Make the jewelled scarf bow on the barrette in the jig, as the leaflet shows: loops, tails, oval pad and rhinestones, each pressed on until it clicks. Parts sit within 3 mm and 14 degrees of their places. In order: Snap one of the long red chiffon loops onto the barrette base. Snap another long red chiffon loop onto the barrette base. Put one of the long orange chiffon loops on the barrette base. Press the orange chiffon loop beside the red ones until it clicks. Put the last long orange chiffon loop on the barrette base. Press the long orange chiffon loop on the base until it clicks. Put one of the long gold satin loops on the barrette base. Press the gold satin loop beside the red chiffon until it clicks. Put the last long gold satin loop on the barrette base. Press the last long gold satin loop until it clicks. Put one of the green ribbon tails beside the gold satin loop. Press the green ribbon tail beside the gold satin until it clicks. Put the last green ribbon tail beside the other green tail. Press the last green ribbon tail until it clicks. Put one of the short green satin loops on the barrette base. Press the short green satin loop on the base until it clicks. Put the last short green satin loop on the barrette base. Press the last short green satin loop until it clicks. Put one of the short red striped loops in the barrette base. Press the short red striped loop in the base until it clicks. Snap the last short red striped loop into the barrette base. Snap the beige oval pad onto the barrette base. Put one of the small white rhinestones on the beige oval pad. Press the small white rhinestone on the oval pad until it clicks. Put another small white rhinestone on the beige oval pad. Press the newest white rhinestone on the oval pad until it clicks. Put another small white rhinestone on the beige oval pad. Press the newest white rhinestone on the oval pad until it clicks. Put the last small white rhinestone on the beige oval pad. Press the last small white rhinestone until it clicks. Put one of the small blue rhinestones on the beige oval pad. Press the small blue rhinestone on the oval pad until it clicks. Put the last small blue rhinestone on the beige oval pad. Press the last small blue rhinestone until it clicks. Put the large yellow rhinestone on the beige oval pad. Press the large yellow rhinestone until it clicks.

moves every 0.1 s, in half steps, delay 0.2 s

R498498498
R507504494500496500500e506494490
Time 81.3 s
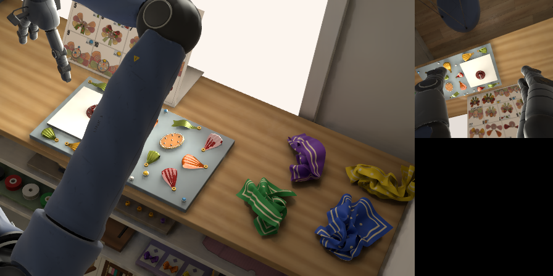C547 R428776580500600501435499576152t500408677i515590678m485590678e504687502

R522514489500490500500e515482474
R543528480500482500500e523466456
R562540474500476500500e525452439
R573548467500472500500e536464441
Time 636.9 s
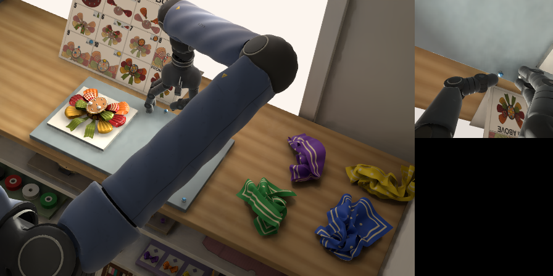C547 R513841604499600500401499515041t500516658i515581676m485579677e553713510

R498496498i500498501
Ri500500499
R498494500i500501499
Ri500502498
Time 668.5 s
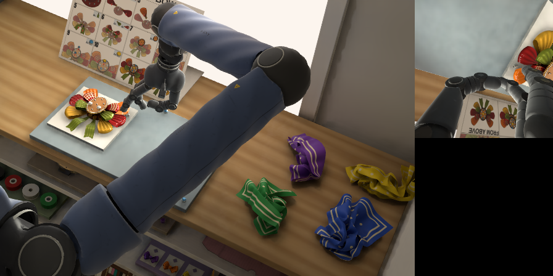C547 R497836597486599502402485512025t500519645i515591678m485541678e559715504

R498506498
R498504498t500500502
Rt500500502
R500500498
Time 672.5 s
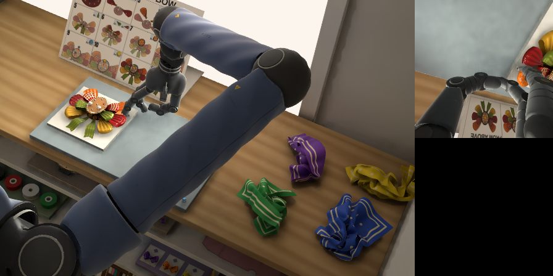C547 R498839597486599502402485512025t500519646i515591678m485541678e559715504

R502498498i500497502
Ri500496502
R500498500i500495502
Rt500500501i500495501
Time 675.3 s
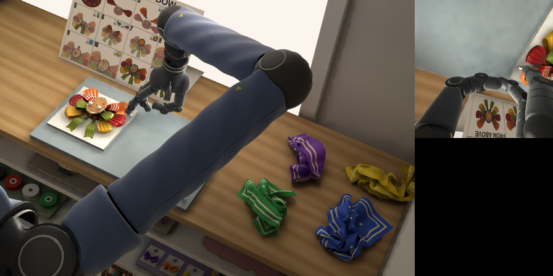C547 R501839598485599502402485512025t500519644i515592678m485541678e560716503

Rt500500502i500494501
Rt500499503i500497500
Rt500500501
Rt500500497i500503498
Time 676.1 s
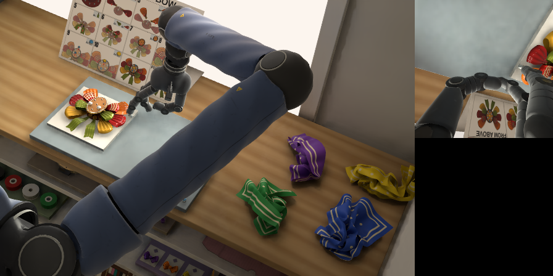C547 R501839598485599502402485512025t500519644i515593677m485541678e560716503

Rt500500501i500497502
Ri500495503
Rt500500502i500492503
Rt500500503i500493502
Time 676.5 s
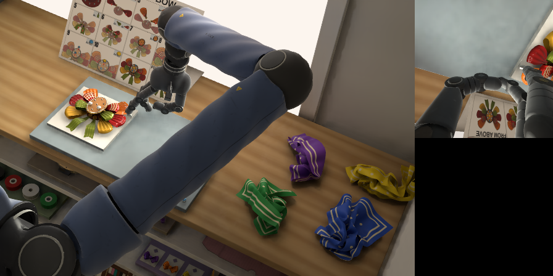C547 R501839598485599502402485512025t500519644i515592678m485541678e560716503

Rt500499504i500497500
Rt500500502i500500499
Rt500500498i500502498
Ri500504498
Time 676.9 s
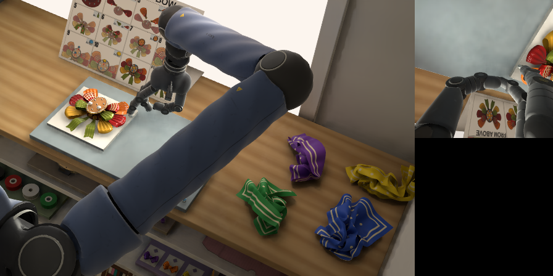C547 R502839598485599502402485512024t500518648i515589678m485541678e560716503

Rt500500497i500504499
hold
Ri500499502
hold
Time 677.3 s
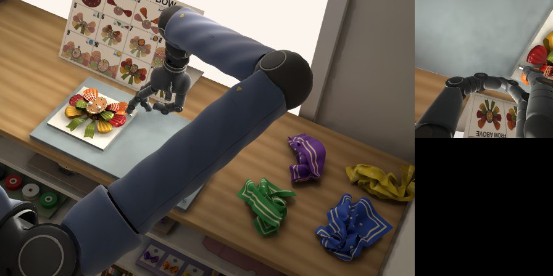C547 R501839598485599502402485512026t500519645i515594676m485541678e560716503

Rt500500501i500496501
Rt500500502i500496501
R500498500t500500503i500498500
Rt500499504i500496500
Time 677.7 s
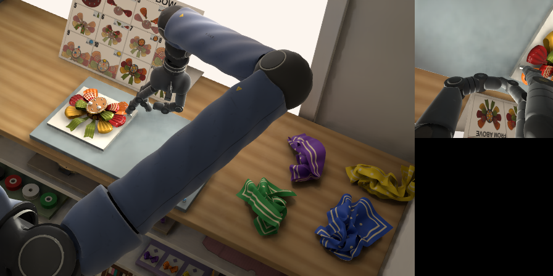C547 R501839598485599502402485512025t500519646i515591678m485541678e560716503

R500498500i500496501
Rt500500498i500496501
R498498500i500499501
R498496500i500500501
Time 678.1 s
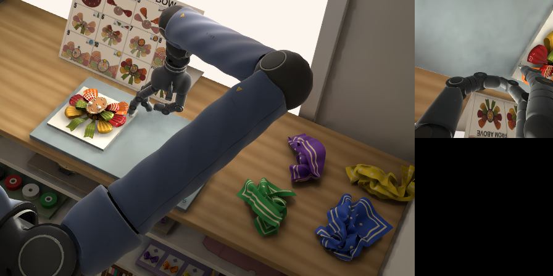C547 R502839598485599502402485512024t500518649i515588678m485541678e560716503

Ri500498502
R496494499i500499502
R496494499t500500501i500501500
R496492499t500500502i500505498
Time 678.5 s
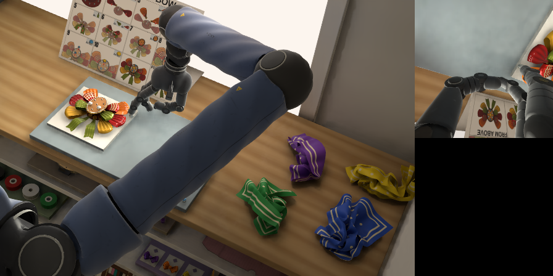C547 R502838598485599502402485512023t500519646i515587680m485541678e560716503

R494490499t500500501i500507496
R491488498t500500497i500505497
R489488498t500500497i500500499
R491490498t500500497i500498501
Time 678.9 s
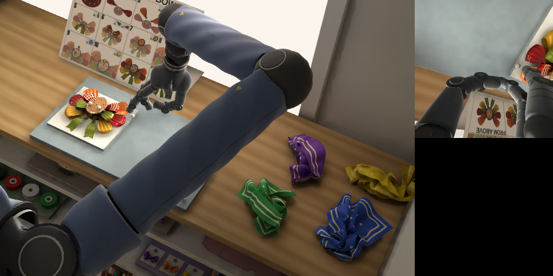C547 R501837598486599502402485512026t500519646i515593677m485541678e560715503

R493494497
hold
Rt500500501
Rt500500502
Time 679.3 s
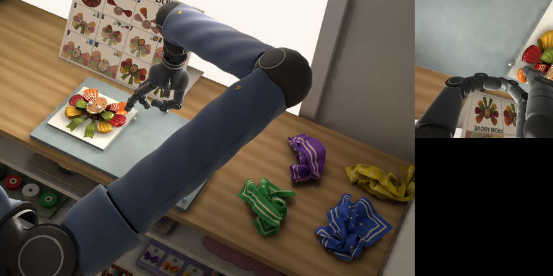C547 R500836597486599502402486512025t500519645i515591678m485541678e560714503

Rt500500503
Rt500500503
Rt500500503
Rt500500501
Rt500500497
Rt500499497
R500500498t500500497
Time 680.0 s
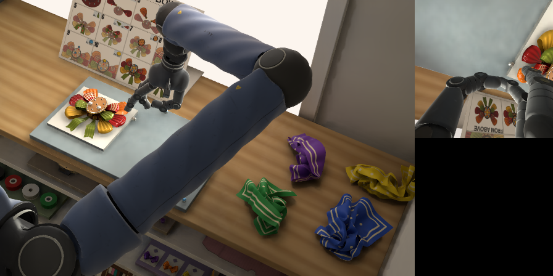C547 R500836597486599502402485512025t500519646i515591678m485541678e560714503

R503506497
R505514497
R503516497e501510506
R502516500t500500501
R498514500t500500502
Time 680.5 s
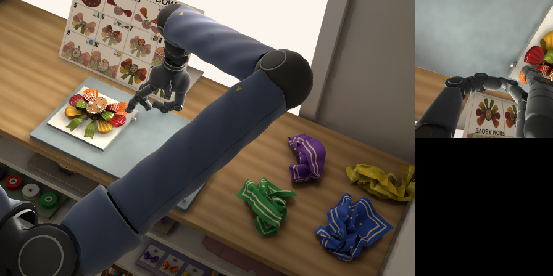C547 R501838597486599502402485512025t500519644i515591678m485541678e560716503

R498512500
Rt500500502
R500500498
R500500498t500500498
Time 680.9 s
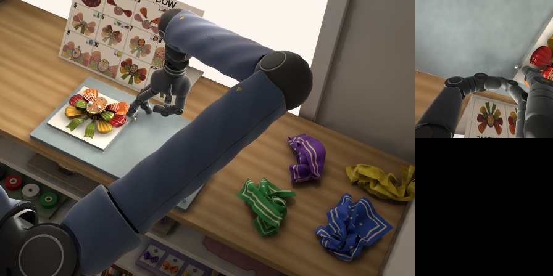C547 R502842597486599502402485512025t500519646i515591678m485541678e560717504

hold
R500498500i500499500
R502496498
R502496498i500498501
